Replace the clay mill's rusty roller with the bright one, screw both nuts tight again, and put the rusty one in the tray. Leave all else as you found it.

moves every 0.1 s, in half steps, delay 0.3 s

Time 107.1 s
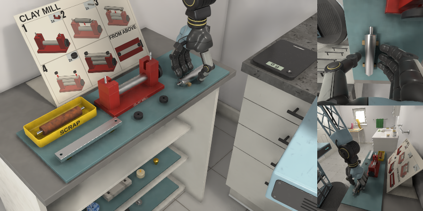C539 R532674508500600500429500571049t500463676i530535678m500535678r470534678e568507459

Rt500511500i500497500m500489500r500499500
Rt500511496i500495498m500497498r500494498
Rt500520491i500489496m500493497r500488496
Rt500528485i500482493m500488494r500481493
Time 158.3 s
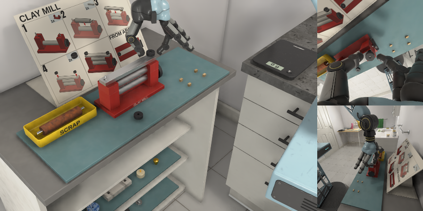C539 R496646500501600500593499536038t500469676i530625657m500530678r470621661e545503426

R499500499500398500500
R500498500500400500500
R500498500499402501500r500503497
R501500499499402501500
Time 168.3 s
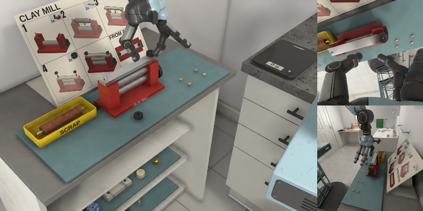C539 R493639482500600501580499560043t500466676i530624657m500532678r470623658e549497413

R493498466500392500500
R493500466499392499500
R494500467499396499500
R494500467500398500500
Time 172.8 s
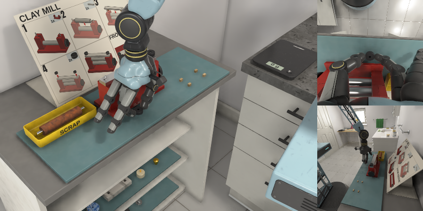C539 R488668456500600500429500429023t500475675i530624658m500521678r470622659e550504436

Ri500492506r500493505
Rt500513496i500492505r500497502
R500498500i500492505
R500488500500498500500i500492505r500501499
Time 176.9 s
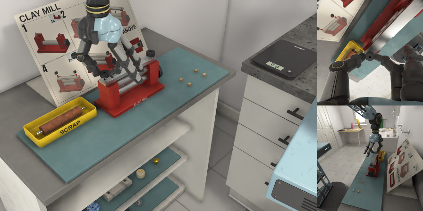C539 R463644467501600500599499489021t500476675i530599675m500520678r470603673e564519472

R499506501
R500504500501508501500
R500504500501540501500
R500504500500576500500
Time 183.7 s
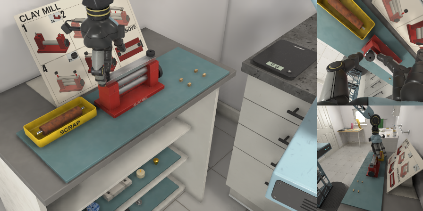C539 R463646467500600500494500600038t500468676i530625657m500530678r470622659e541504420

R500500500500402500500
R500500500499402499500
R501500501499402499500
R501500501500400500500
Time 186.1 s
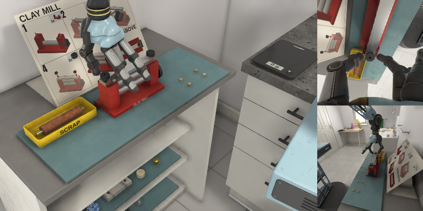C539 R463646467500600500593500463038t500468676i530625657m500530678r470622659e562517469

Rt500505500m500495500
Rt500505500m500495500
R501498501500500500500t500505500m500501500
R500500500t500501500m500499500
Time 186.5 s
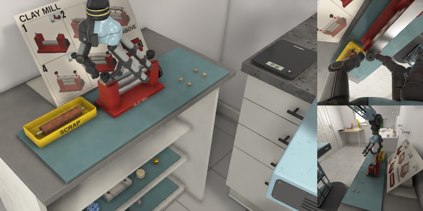C539 R463646467500600500599500489028t500473676i530625657m500525678r470621660e563519471

R500500500500504500500t500505498i500498502m500491497r500503498
R500500500500536500500t500510496i500493506m500482494r500499501
R500500500500574500500t500514495i500493506m500476491r500495504
R500500500500596500500t500514495i500492506r500492506
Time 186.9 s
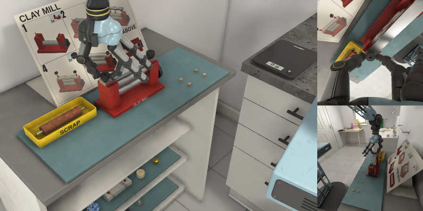C539 R463646467500600500599500488024t500476676i530625657m500524678r470621660e563519471

R500498500500600500500i500492506r500492506
R500498500500600500500i500492506r500492506
R500498500500600500500i500492505r500492505
R501498499500598500500i500492505r500492505
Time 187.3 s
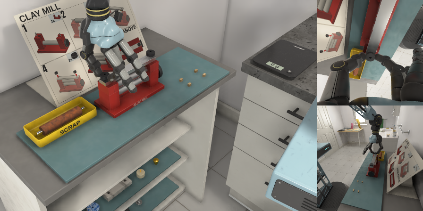C539 R463646467500600500575499434021t500477676i530616664m500522678r470615665e560514463

R500498500500598500500i500492505r500493504
R500498500500600500500i500492505r500493504
R500498500501600499500i500492505r500493504
R500498500501600499500i500493504r500494503
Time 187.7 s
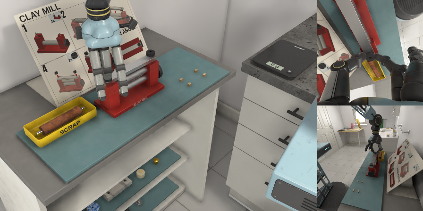C539 R464646467500600499514499401021t500477676i530606670m500522678r470606671e557510455

R499500499500598500500
R500498500500598500500
R500498500500600500500r500497501
R500498500501600499500
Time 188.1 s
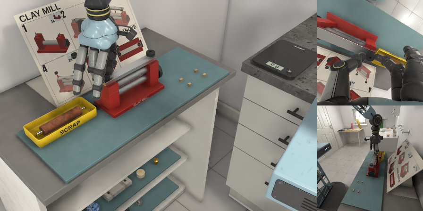C539 R464646467500600500446500416021t500477676i530598675m500522678r470599675e553507446

R500498500501600499500
R500500500500598500500
R500498500501598501500
R500498500501600501500
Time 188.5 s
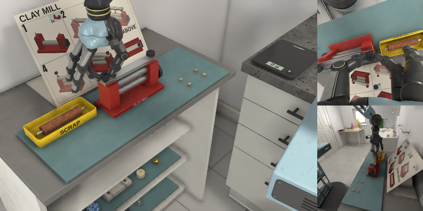C539 R464646467500600500404500472021t500477676i530597676m500521678r470596676e549505438

R499500499500600500500
R500498500500600500500
R500498500500598500500
R500498500500598500500
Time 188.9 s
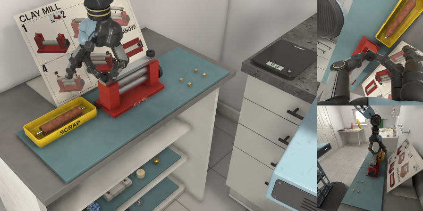C539 R464646466499600500409499541021t500477676i530597676m500521678r470595676e546504431

R500498500500600500500
R500498500501600499500
R500498500501600499500
R500498500500600500500
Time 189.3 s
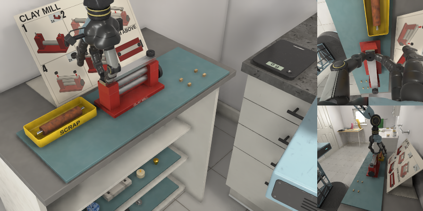C539 R463646466500600500458500591021t500477676i530597676m500521678r470595676e542504423

R500498500500600500500
R500500500500598500500
R500500500500598500500
R501498501500600500500
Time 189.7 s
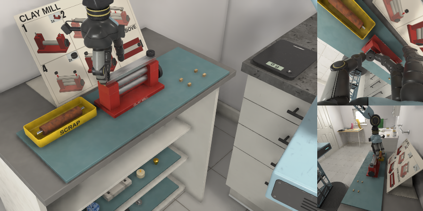C539 R463646466500600500528500596021t500477676i530597676m500521678r470595676e538505416

R501498501500600500500
R500500500501600499500
R500500500501598499500e481512468
R500500500500598500500
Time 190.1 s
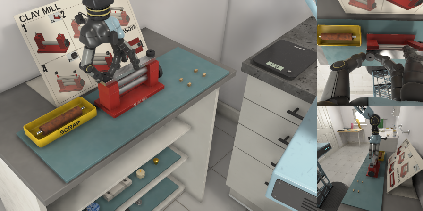C539 R463646467500600500584500555021t500477676i530597676m500521678r470595676e534506408

R500498500500600500500
R500498500500600500500
R500500500500600500500
R500498500500582500500t500507497m500489496
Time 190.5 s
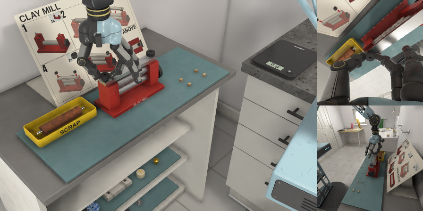C539 R463646467500600499599500487021t500477676i530597676m500521678r470596676e530509402

R500498500501552499500t500499500m500499500e481516468
R500498500501524499500m500501500
Rt500499500
Rm500500499
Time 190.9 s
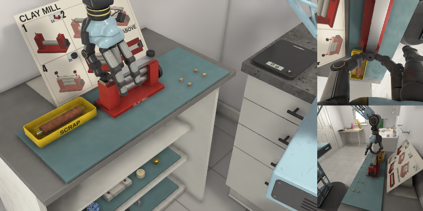C539 R463646467500600500576500435023t500476676i530597676m500522678r470595676e526512395

Rt500499500m500500499
Rt500495500i500502499m500504500r500502499
Rt500492500i500514492m500507500r500515492
Ri500520487r500517491
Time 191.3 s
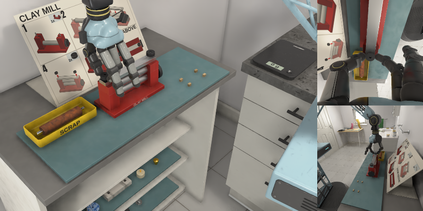C539 R463646467500600500574500433026t500475676i530597676m500524678r470596676e526513393

Rt500496500i500520487m500503500r500516490
R500500500500492500500t500499500i500513490r500515489
R500500500500458500500i500509493r500512490
R500500500500422500500i500506495r500510492
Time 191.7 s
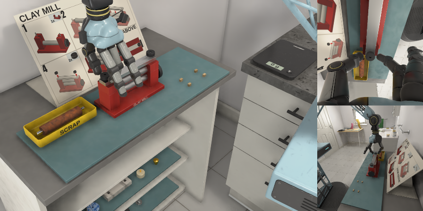C539 R463646467500600500574500433039t500468676i530615665m500530678r470611668e526513393

R501498501499402501500
R501500501499400501500
R500500500500400500500
R500500500500400500500
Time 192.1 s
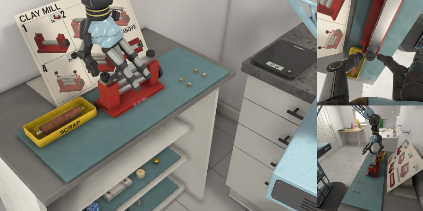C539 R463646467500600500596500473039t500468676i530624657m500530678r470624658e529510399

R500498500500400500500
R503498500500402500500
R501500499500402500500
R499500499499402501500
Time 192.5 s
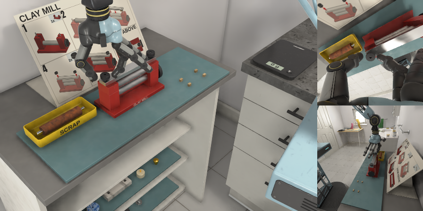C539 R463646467501600500590499543039t500468676i530625657m500530678r470624657e533507407

R500500500499400501500
R501500501500400500500
R501500499500402500500
R500500500500402500500
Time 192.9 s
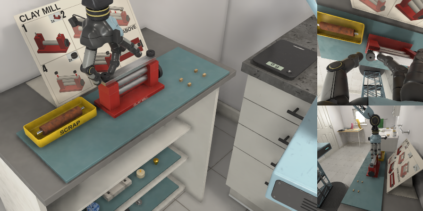C539 R463646467500600500541500591039t500468676i530625657m500530678r470624657e537505414

R501500501500402500500
R500500500499400499500
R499498499499400499500
R500498500499402501500
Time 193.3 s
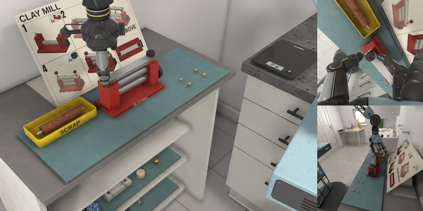C539 R463646466500600501471499596039t500468676i530625657m500530678r470624657e541504421

R501498501499402501500
R503500500500402500500
R500502500500400500500
R500500500500400500500
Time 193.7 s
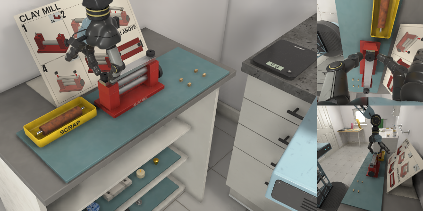C539 R463646466500600500416500553039t500468676i530625657m500530678r470624657e545504429

R501500501500402500500
R500500500500402500500
R500500500499402499500
R500500500499400499500
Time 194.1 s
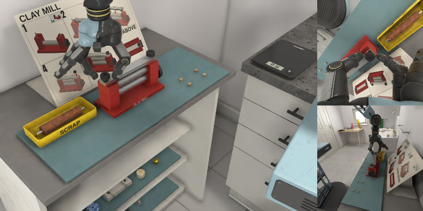C539 R464646466500600501401500485039t500468676i530625657m500530678r470624657e549504436

R500500500500400500500
R500500500500402500500
R500500500500402500500
R500500503500402500500
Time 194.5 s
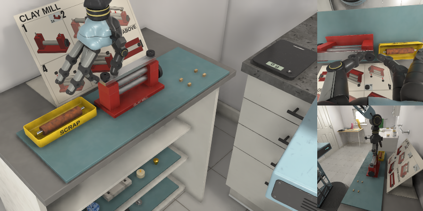C539 R464646466500600500435500424039t500468676i530625657m500530678r470624657e552506444

R500500503500400500500
R500500500500400500500
R500500500497402500500
R500500500499402499500
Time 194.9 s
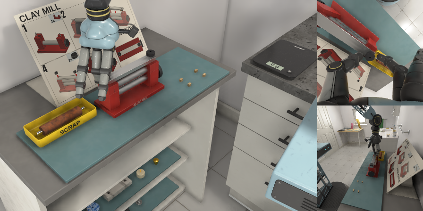C539 R464646467500600500501500400039t500468676i530625657m500530678r470624657e556509452

R500500500500402500500
R500500497500400500500
R501500499500400500500
R501500501499402501500t500502500
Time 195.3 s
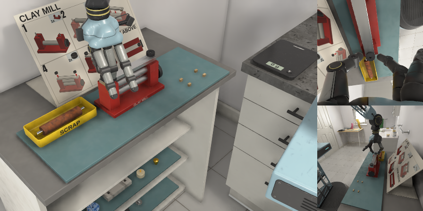C539 R463646467500600500566500425039t500468676i530625657m500530678r470624657e559512460

R500502500499424501500t500505500m500496500
R500500500500456500500t500506500m500495500e512520530
R499500499500482500500t500506500
Rt500506500m500495500
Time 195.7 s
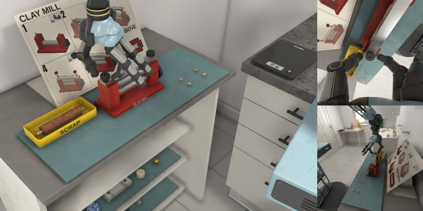C539 R464646467500600500598500481037t500469676i530625657m500529678r470624657e563517469

Rt500506500m500495500
R500500500500500500500t500506500m500495500
Rt500502499m500498499
R500500500500502500500t500507497i500498502m500490496r500497503
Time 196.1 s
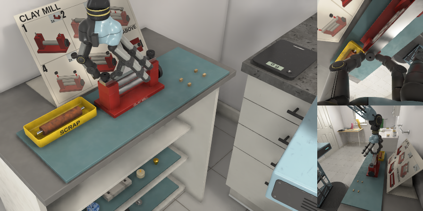C539 R463646467500600500599500489025t500475676i530625657m500524678r470624657e563519471

R501500499500528500500t500512495i500494505m500482493r500493506
R501500499500566500500t500515494i500491508m500478492r500493506
R501498499500592500500i500491507m500479492r500492506
R500498500500600500500i500492506r500492506
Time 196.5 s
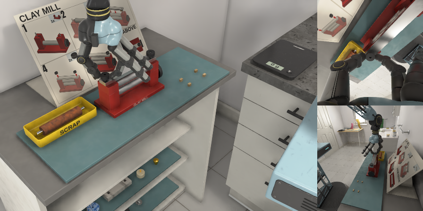C539 R463646467500600500598500483022t500477676i530623659m500522677r470622659e563518470

R503498500500600500500i500492506r500492506
R501498499500600500500i500492505r500492505
R501498499500600500500i500492505r500492505
R500498500500600500500i500495503r500492505
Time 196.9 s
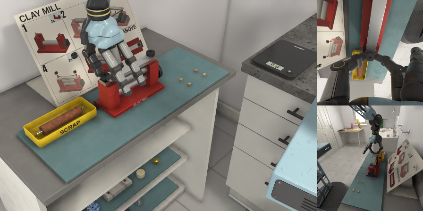C539 R463646467500600499566500425021t500477676i530613667m500522677r470613667e560513462

R501498499500600500500i500494503r500492505
R501498499500600500500
R501498499500598500500
R499498499500598497500i500495502
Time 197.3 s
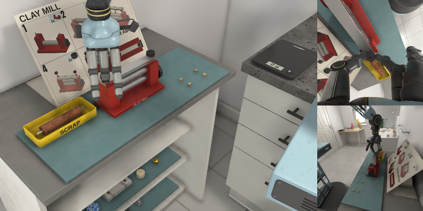C539 R464646467499600500500500400021t500477676i530605672m500521677r470603673e556509453

R499498499499600499500
R499498499500600500500i500495502
R500498497501600501500
R500498497501598499500
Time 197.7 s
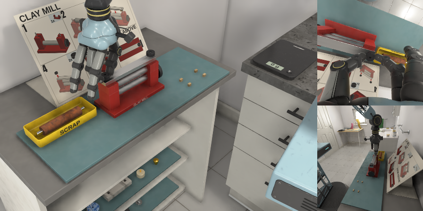C539 R464646467500600499435500424021t500477676i530598675m500521677r470600675e552506445

R500498500500598500500
R500498500500600500500
R501498499500600500500
R499498499500600500500
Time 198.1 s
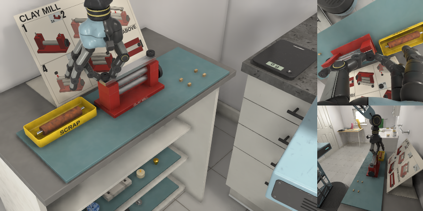C539 R464646467500600500401500485021t500477676i530596676m500521677r470600675e549505437

R500498500500600500500
R500498500500600500500
R500498500500598500500
R500498500500598500500
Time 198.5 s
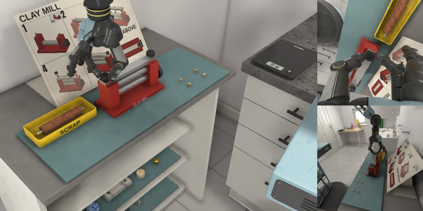C539 R464646466500600500416500554021t500477676i530595676m500521677r470600675e545504429

R500498500501598499500
R500498500501600499500
R500498500500600500500
R500498500500600500500
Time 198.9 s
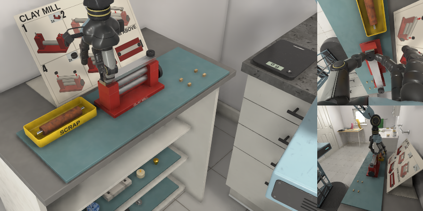C539 R463646466500600500471500596021t500477676i530595676m500521677r470600675e541504422

R500498500500598500500
R500498500500598500500
R501498499500600500500e484506468
R500498500501600499500
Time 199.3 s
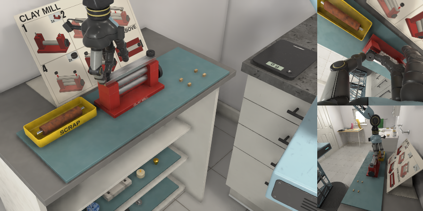C539 R463646467500600500541500591021t500477676i530595676m500521677r470600675e537505414

R500498500501600499500
R500498500500600500500
R500498500500600500500
R500498500500598500500
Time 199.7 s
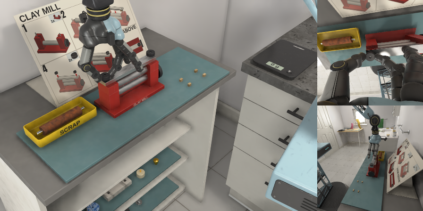C539 R463646467501600500591500542021t500477676i530595676m500521677r470600675e534507407

R500498500500598500500
R500498500500600500500
R500498500501588499500t500509497m500488496
R500498500501558499500t500502500m500498500
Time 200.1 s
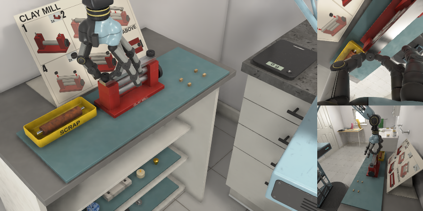C539 R463646467500600499596500473021t500477676i530595676m500521677r470600675e529510400

R501498501500528500500t500499500m500501500e488510478
R503498500500510500500
Rt500499499m500500499
Rt500499499m500500499
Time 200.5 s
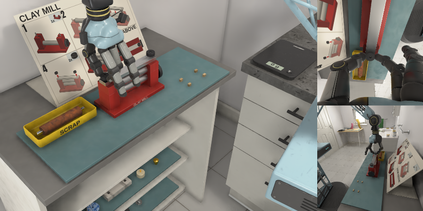C539 R463646467500600499575500433024t500476676i530595676m500523678r470600675e526512394

R500500500t500496500m500504500
Rt500493500i500513493m500506500r500511493
Ri500517491r500518488
Rt500496500i500517490r500519487
